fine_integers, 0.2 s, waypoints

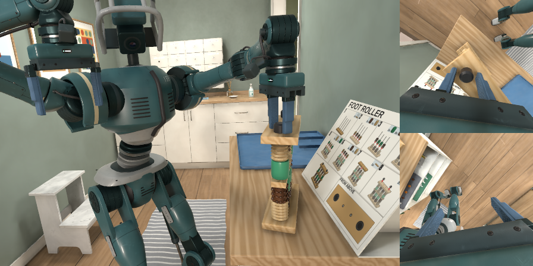R 259 -326 345, 0 0 -100, 0 -100 0, 110. L 566 10 259, 0 2 -100, -86 52 1, 45. Base. Camera 841 -560 408, -66 71 -25, 74 67 -7
25925,-32610,34537,-31412,-2,-6,11000,56640,1000,25853,-15393,27320,246,4487,0,0,0

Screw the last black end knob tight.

25922,-32594,34549,-31414,0,-12,11000,56638,1018,25853,-21784,22503,171,4487,12,22,-1
